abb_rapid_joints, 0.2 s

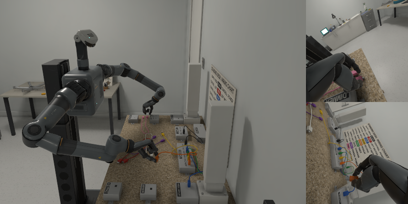R joints -38 62 3 119 -26 4 44, 479 -370 154, 68 -15 -72, 60 67 43, 0, tips 17 34 124, 24 57 125, 6 45 64, -14 43 56. L joints 48 78 -78 69 -83 96 9, 397 482 36, -2 13 -99, 99 12 0, 9, tips 17 -29 123, 25 -64 125, 6 -44 75, -13 -40 66. Torso joints 649. Base. Camera 497 -1399 808, -3 94 -34, 100 3 0
T_ROB_R: MoveAbsJ [-37.8,62.0,2.9,118.9,-25.7,3.8,43.9], vmax, fine, tool0;
T_ROB_R: g_MoveTo 0.3;
T_ROB_R: Set_thumb [17.3,34.0,123.8];
T_ROB_R: Set_index [24.3,56.6,124.8];
T_ROB_R: Set_middle [5.6,44.9,63.6];
T_ROB_R: Set_ring [-13.5,42.6,56.2];
T_ROB_L: MoveAbsJ [47.7,77.6,-78.0,68.9,-83.0,95.7,8.7], vmax, fine, tool0;
T_ROB_L: g_MoveTo 8.9;
T_ROB_L: Set_thumb [16.6,-28.7,123.4];
T_ROB_L: Set_index [25.1,-64.4,125.0];
T_ROB_L: Set_middle [5.6,-43.8,74.8];
T_ROB_L: Set_ring [-13.1,-40.5,66.3];
Set_torso [648.8];
Set_base [0.0,0.0,0.0];

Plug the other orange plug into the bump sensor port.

T_ROB_R: MoveAbsJ [-37.8,52.0,2.4,121.4,-31.0,-2.9,39.6], vmax, fine, tool0;
T_ROB_R: g_MoveTo 0.0;
T_ROB_R: Set_thumb [21.1,44.1,120.8];
T_ROB_R: Set_index [23.3,46.4,120.8];
T_ROB_R: Set_middle [5.6,45.0,63.6];
T_ROB_R: Set_ring [-13.4,42.1,56.4];
T_ROB_L: MoveAbsJ [47.8,77.5,-78.0,68.8,-83.0,95.8,8.7], vmax, fine, tool0;
T_ROB_L: g_MoveTo 9.1;
T_ROB_L: Set_thumb [16.7,-28.8,123.4];
T_ROB_L: Set_index [25.7,-64.8,124.3];
T_ROB_L: Set_middle [5.6,-43.7,74.3];
T_ROB_L: Set_ring [-13.2,-40.5,66.4];
Set_base [0.1,0.0,0.0];
